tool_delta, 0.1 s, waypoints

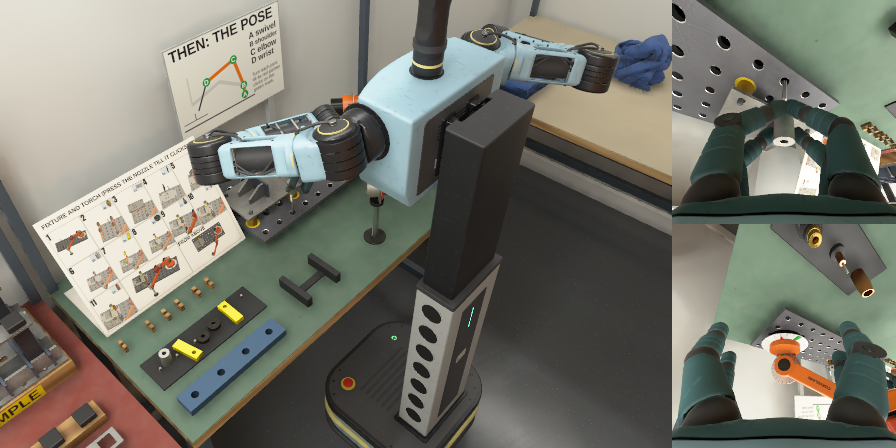R 311 946 1479, -50 87 6, -12 0 -99, 112, tips 19 -66 131, 19 66 131, -19 66 131, -19 -66 131. L -108 1002 1149, -38 93 5, -10 1 -99, 0, tips 19 7 126, 19 -3 125, -19 -15 130, -19 15 130. Base. Camera 1987, 0 70 71, 100 1 0

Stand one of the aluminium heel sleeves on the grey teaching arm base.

R500499500500500500500t500500500i500500500m500500500r500500500 L499500508499501501500t500488493i500519488m500534479r500466478 B500500500
